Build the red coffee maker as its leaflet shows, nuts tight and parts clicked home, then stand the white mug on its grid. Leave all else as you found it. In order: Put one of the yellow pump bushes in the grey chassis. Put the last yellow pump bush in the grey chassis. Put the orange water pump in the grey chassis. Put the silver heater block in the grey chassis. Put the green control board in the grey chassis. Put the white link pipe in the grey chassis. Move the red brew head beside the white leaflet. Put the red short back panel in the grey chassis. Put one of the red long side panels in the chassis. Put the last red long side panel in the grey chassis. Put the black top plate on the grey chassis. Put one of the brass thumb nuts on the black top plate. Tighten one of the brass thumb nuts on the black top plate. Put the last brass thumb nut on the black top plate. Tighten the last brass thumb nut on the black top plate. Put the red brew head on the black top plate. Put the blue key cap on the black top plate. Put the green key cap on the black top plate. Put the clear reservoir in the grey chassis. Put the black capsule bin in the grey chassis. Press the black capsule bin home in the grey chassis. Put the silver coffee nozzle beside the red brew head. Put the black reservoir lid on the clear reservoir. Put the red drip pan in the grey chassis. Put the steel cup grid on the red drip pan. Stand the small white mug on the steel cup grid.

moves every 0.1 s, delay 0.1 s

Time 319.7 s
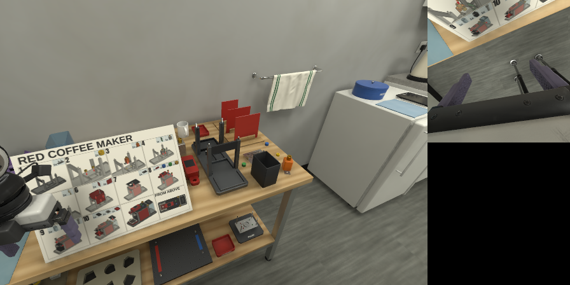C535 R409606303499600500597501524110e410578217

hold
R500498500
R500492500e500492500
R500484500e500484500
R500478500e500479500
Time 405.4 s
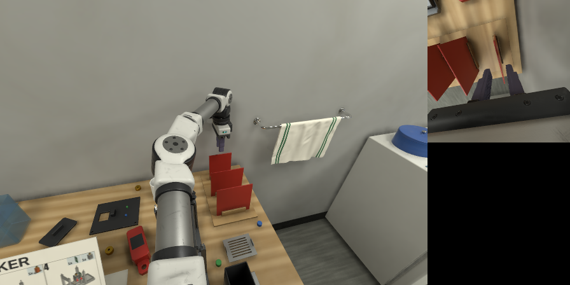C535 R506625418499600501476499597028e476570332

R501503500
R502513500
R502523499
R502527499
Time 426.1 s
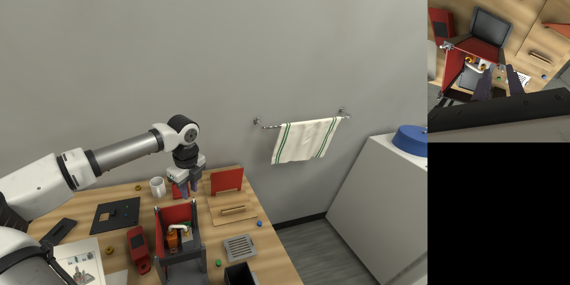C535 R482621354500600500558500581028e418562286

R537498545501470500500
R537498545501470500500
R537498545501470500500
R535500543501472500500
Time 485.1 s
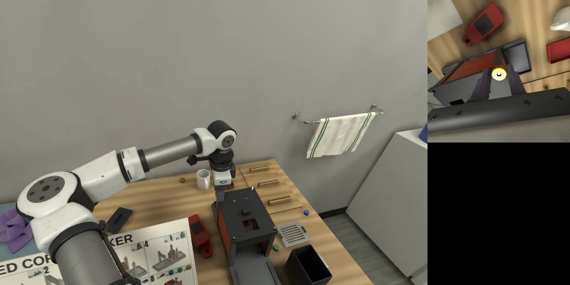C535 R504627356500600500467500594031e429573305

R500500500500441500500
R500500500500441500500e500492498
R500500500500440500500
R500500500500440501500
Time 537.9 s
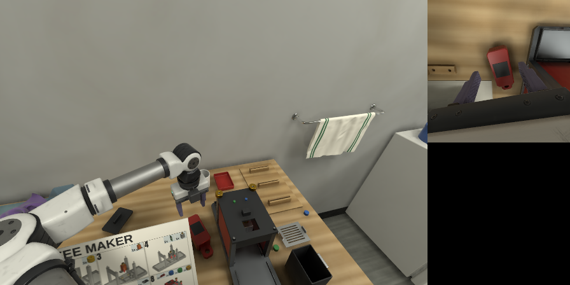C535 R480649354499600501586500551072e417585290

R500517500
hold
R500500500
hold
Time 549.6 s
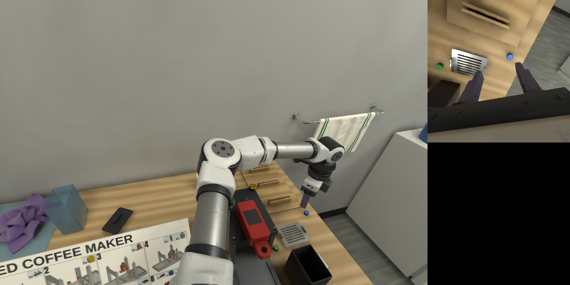C535 R588648366500600500568500573061e504575334

R509522505
R503510502501499500500
R501502500
hold
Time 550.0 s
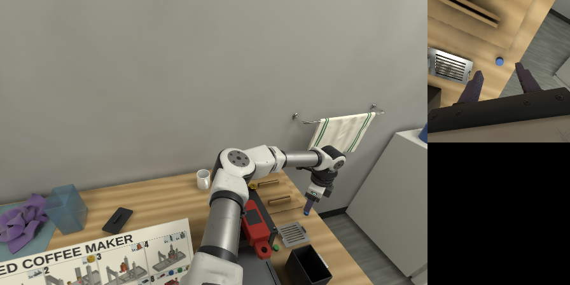C535 R593657369500600501564499577061e511581334

hold
R500500500500500500474
R500500500
hold
hold
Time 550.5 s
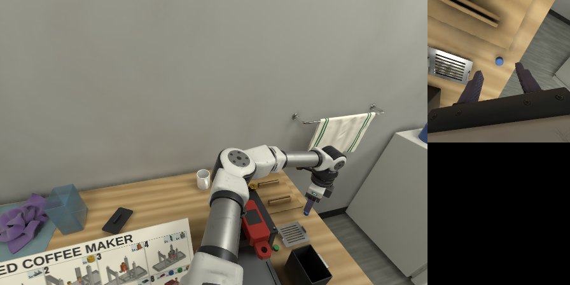C535 R593657369500600501564499577048e511581334

hold
hold
R500506500
R501517500
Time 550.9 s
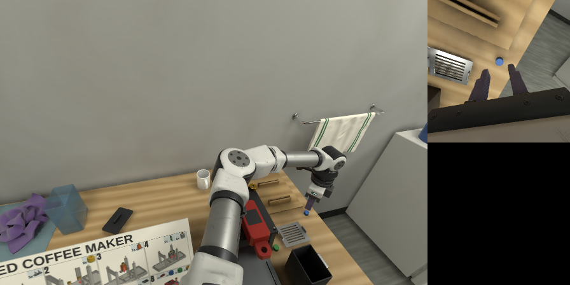C535 R593657369500600501564499577035e511581334

R501525500
R501524501
R501520500500500499500
R501517500
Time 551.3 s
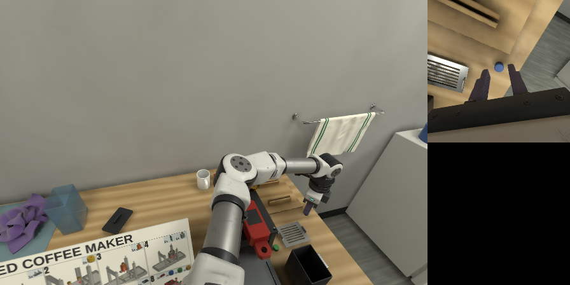C535 R593667369500600501564499577035e513587334

R500512500
hold
hold
hold
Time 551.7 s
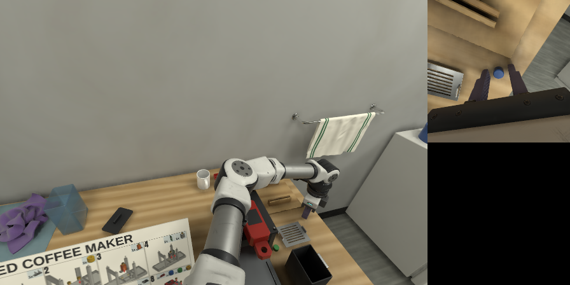C535 R593671369501600501564499577035e513589333

hold
R500500500500500500465
hold
hold
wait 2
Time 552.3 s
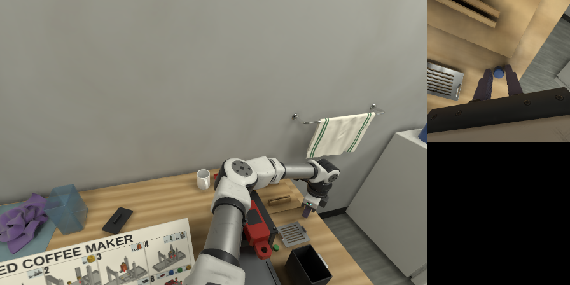C535 R593671369501600501564499577018e513589333

hold
R500499500
R500492500
R500484500
R500478500
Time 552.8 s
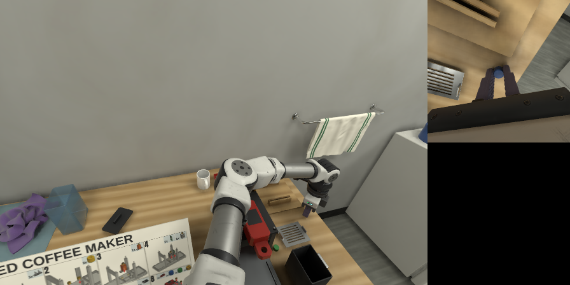C535 R593668369501600501564499577018e512587334

R500477500
R500484500
hold
hold
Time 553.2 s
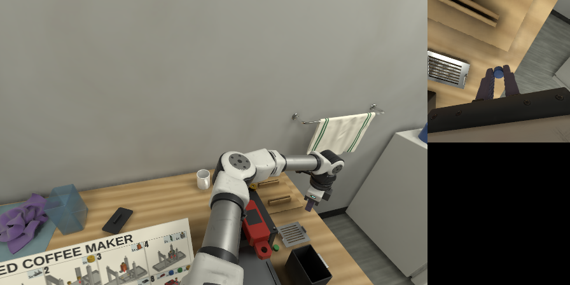C535 R593660369501600501564499577018e511583334

hold
hold
R492486499500499500500
R483472497500498500500
R472465493500497500500
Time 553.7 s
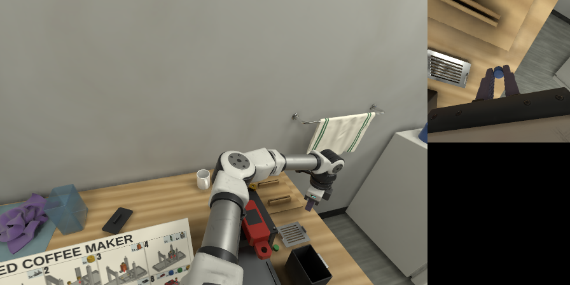C535 R591657368501600501563499578018e507579334

R463465490499497500500
R456466489499497500500
R453468489499497501500
R453469488499497501500
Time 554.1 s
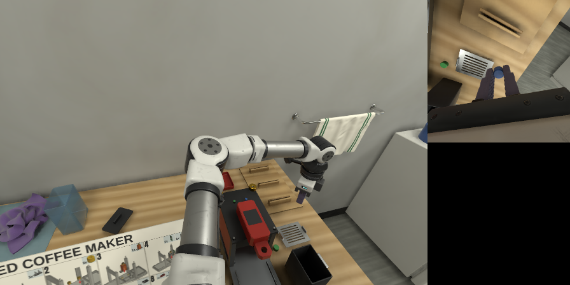C535 R577643365501600501560498580018e492571334

R453468488499497500500
R453468488499497500500
R452468488499497501500
R452469489499497501500
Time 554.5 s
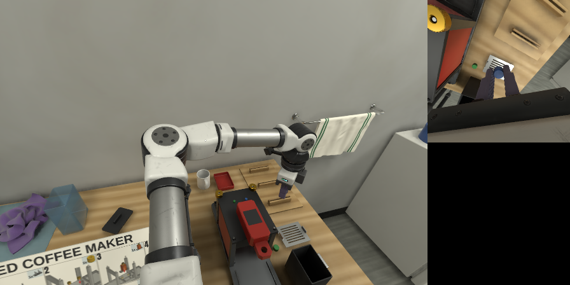C535 R557630360501600501557498582018e471561329

R453470488499497500500e457488477
R455476489499497500500e458500479
R458484490e463503480
R467499492500498501500
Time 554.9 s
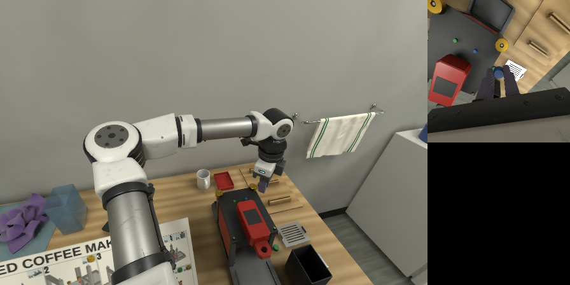C535 R537617355501600501553499585018e453556319

R477512494
R488518497500499500500
R495517500
R499511500
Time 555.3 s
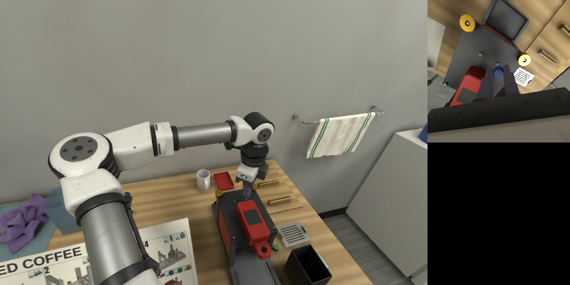C535 R526620352500600501551499586018e443558314

hold
hold
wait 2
R500501500
R500502500
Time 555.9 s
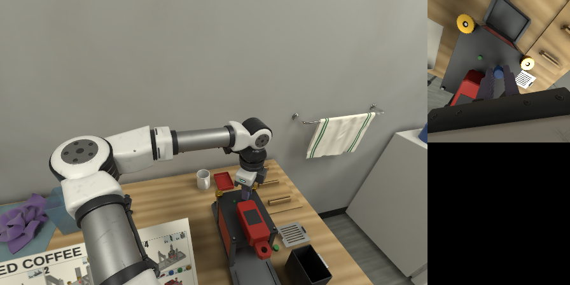C535 R526623352501600501551499586018e443560314

R500505499
R500507500
R500507500
R500507500
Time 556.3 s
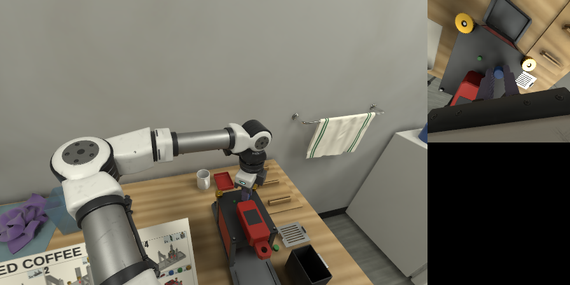C535 R526625352501600501551499586018e443561314

R500507500
R500507500
R500507500
R500509500
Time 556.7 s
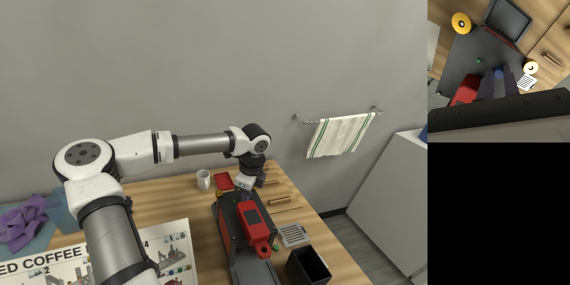C535 R526627352500600501551499586018e443562315

hold
hold
R500505500
R500503500
R500502500
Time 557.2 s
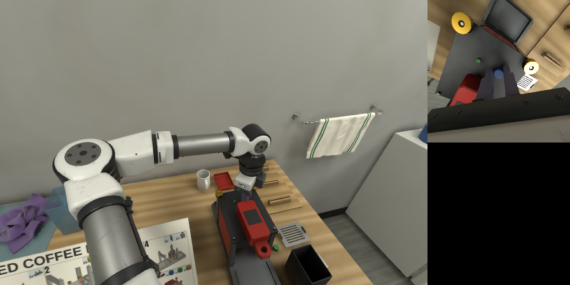C535 R526627352500600501551499586018e443562315

hold
hold
R500501500
R500499500
R500498500
R500496500
hold
hold
R500496500500500500510
R500496500500500500508
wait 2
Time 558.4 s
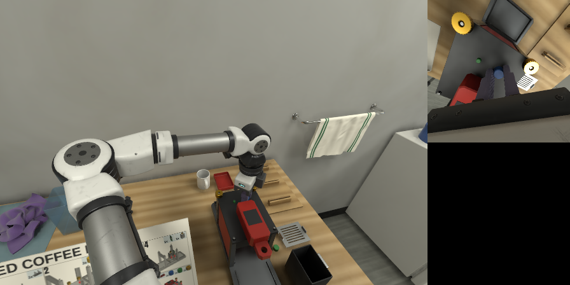C535 R526627351501600501551499586018e443562314

hold
hold
R500492501500499500500
R500475500500498501500
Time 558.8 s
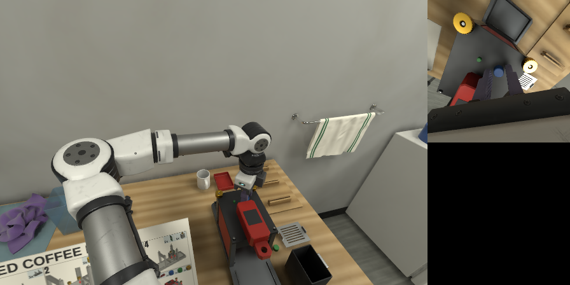C535 R526626352501600501551499586026e443561314

R507468496501489502500
R520473488501474504500e520486508
R532488480501464507500e532490517
R540507475501460508500e541502525
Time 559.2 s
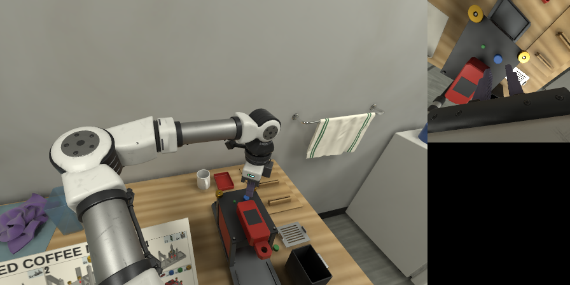C535 R531614348496600502526499596026e451554317

R541524474500459508500e544508526
R537536476499459507500e545510523
R529543480498459507500
R522550484497459507500
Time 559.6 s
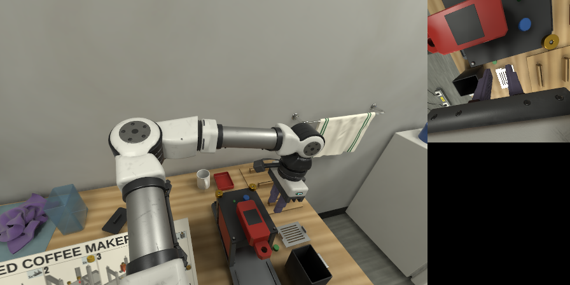C535 R546623339486599497474500597026e466557325

R513553489496463506500
R506551493497470504500
R502544497498480502500
R501535499
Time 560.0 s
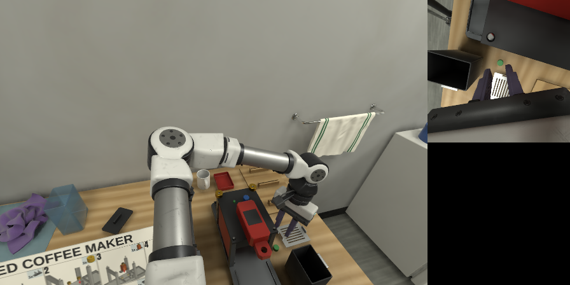C535 R553646334483597483428499569026e476566331

R501524500
R500511500
hold
hold
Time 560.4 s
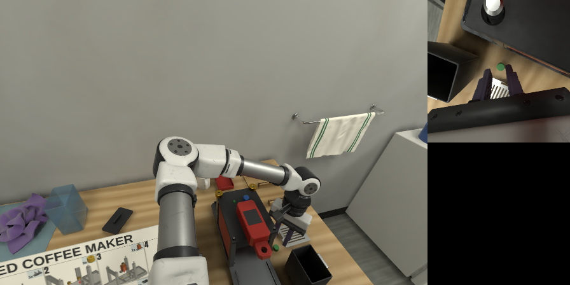C535 R553657333484597481423500564026e478572332

hold
R500499500500500500509
hold
R500500500
hold
